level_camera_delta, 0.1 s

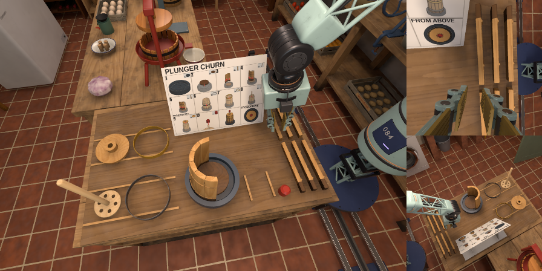R 277 622 408, 24 97 2, 97 -23 -4, 28. Camera 1593, -2 86 51, 100 2 0

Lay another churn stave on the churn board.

R481473483501518501500
